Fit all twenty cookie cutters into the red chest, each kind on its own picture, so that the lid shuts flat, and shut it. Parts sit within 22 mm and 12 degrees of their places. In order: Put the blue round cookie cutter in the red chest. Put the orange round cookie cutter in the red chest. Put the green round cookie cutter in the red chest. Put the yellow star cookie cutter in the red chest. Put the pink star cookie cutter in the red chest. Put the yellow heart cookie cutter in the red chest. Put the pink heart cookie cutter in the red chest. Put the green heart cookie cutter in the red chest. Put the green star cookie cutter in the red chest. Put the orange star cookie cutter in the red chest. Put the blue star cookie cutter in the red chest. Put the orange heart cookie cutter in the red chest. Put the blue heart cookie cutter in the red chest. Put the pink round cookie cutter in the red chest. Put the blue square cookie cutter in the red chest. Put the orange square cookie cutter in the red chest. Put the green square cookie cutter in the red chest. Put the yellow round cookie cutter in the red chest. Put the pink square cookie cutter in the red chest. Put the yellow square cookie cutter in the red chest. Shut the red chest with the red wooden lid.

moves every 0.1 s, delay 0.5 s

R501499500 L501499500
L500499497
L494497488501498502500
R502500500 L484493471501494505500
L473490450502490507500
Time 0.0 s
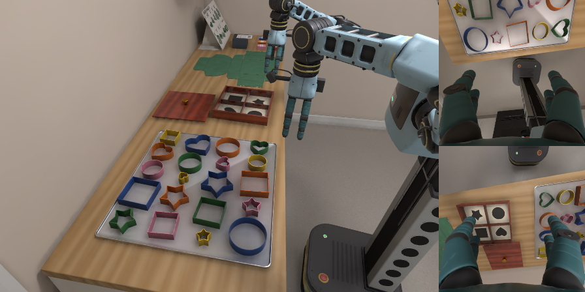C539 R557603518499600500469499405112t519434631i519566631m481566631r481434631e623580539 L553598409499600498533502594111t519566631i519434631m481434631r481566631e597543346

L466491427503486509500e518522463
L464497408504484509500
L467510396504482508500
L473529395504483505500e518560456
L479551405503486501500
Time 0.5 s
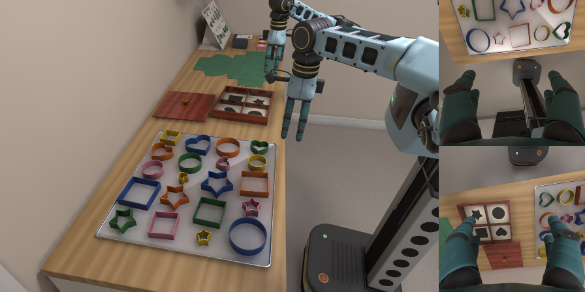C539 R557603518499600500469499405112t519434631i519566631m481566631r481434631e623580539 L551597405497600499531502595111t519566631i519434631m481434631r481566631e598544343

L484571427503492497500
L487584457501498494500e489582491
L487588490499505492500e477578506
L486583518497511492500e470571519
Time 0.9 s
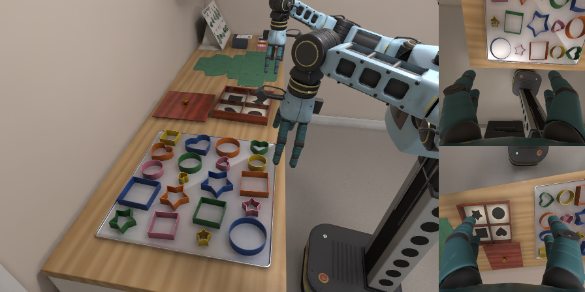C539 R557603518499600500469499405112t519434631i519566631m481566631r481434631e623580539 L538596377487599504513498599111t519566631i519434631m481434631r481566631e605556328

L485570541495516493500
L484554554493519496500e460550537
L485538557492519498500
L487524551493517500500
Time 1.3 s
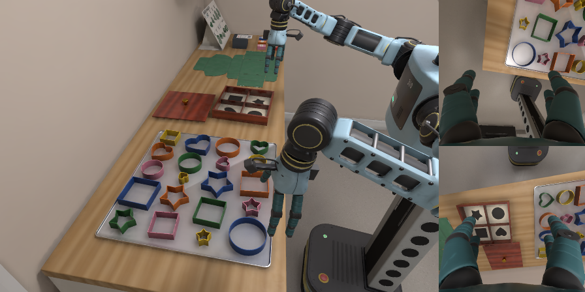C539 R557603517499600500469500405112t519434631i519566631m481566631r481434631e623580539 L531617349488599509501491600111t519566631i519434631m481434631r481566631e607583318

R502499500 L491513539495513501500
L496506524497508501500
L499501511
hold
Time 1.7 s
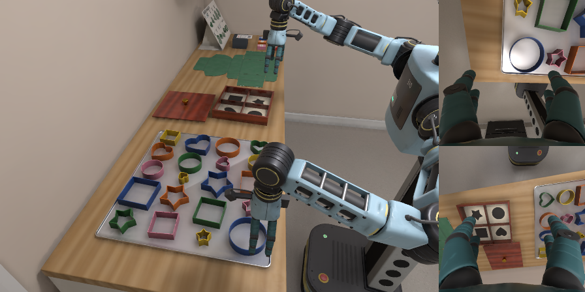C539 R557603518499600500468500405112t519434631i519566631m481566631r481434631e623580539 L526643358499600506516494599111t519566631i519434631m481434631r481566631e596605326

L501499501500500501500
hold
hold
hold
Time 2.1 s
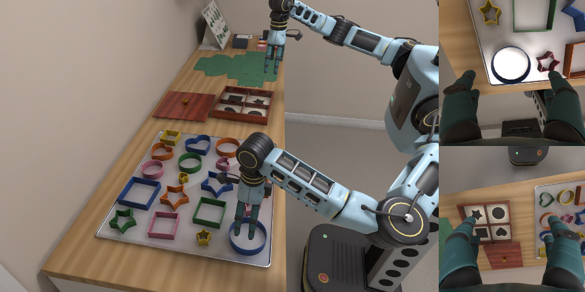C539 R557603518499600500468499405112t519434631i519566631m481566631r481434631e623580539 L522649372500600499532501595111t519566631i519434631m481434631r481566631e587611336

hold
L502499500
L503498500
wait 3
L502501500t500497500i500504500m500504500r500496500
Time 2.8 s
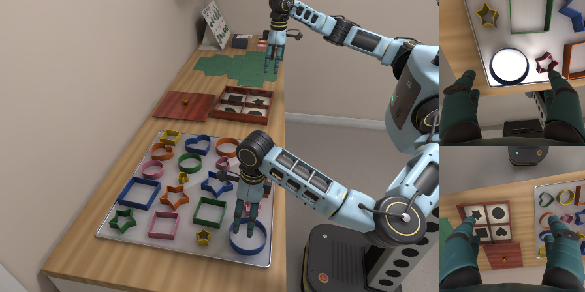C539 R557603518499600500468499405112t519434631i519566631m481566631r481434631e623580539 L521649373499600499533502594111t519566631i519434631m481434631r481566631e587612336

L502503500t500497501i500505502m500505502r500495502
L502506500t500493502i500511503m500511503r500489503
L502509499t500491500i500509500m500509500r500491500
L502512498t500490499i500508498m500508498r500492498
L502515497t500492499i500506498m500506498r500494498
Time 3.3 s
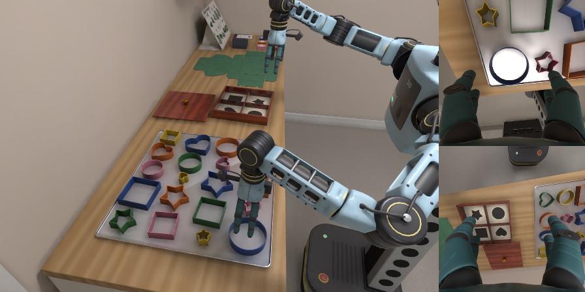C539 R557603518499600500468499405112t519434631i519566631m481566631r481434631e623580539 L522649373499600499533502594111t519566631i519434631m481434631r481566631e587612336

L502518497t500490499i500508499m500508499r500492499
L503520497t500489500i500511500m500511500r500489500
L502521498t500489500i500511500m500511500r500489500
L502522499t500489500i500511500m500511500r500489500
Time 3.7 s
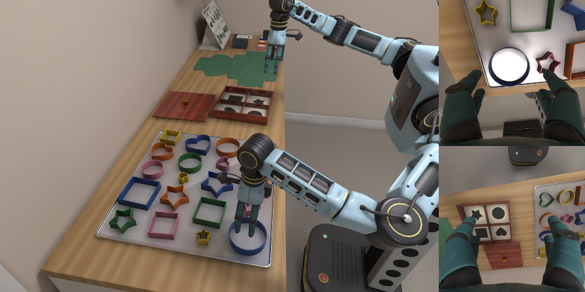C539 R557603518499600500468499405112t519434631i519566631m481566631r481434631e623580539 L522652373499600499533502594096t519557632i519445633m481445633r481555633e588612336

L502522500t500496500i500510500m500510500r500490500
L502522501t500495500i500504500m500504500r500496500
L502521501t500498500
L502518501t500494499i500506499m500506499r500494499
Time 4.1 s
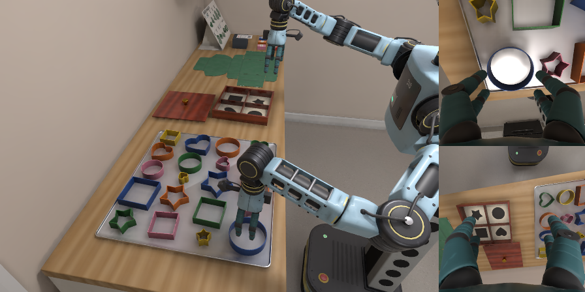C539 R557603518499600500468499405112t519434631i519566631m481566631r481434631e623580539 L522658372499600499533502594073t519544631i519454631m481454631r481546631e589613335

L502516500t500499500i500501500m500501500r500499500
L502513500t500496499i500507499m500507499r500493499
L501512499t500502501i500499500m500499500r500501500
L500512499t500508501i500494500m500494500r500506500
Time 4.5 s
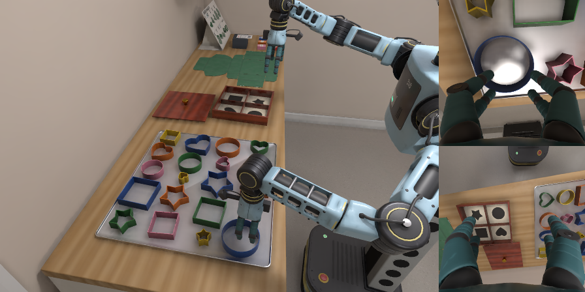C539 R557603518499600500468499405112t519434631i519566631m481566631r481434631e623580539 L522666372499600499533502594056t519536631i519464631m481464631r481536631e590615335

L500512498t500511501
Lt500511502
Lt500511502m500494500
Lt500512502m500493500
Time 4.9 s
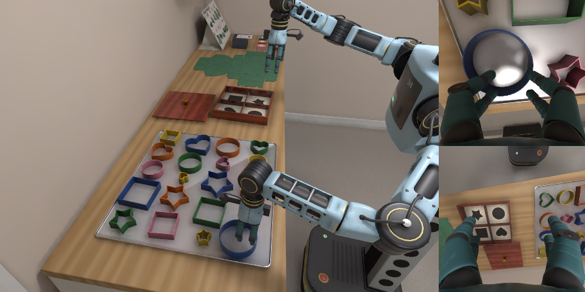C539 R558603518499600500468499405112t519434631i519566631m481566631r481434631e623580539 L523670372498600500533501594047t519532630i519468631m481468631r481532631e591616335

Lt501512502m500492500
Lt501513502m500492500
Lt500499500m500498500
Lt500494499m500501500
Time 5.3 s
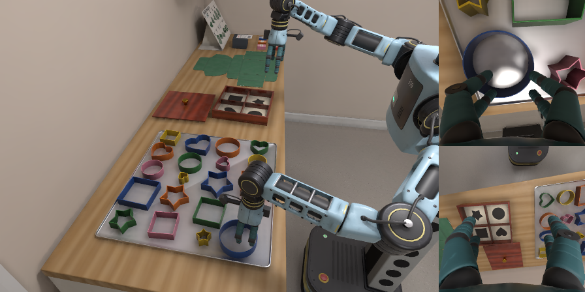C539 R558603518499600500469499405112t519434631i519566631m481566631r481434631e623580539 L522670372498600501533500594057t518534630i519461631m481465631r481539631e591616335

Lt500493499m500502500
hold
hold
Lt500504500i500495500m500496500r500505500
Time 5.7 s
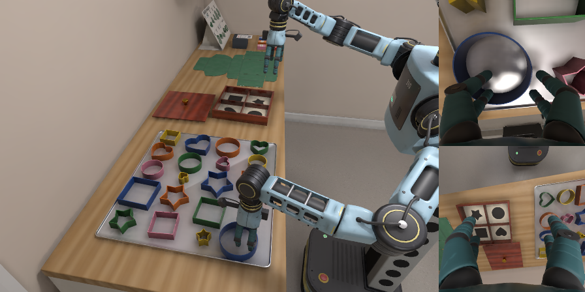C539 R556603518499600500468500405112t519434631i519566631m481566631r481434631e623580539 L522673372499600499533501594069t519547632i519461631m481458631r481539631e591617335

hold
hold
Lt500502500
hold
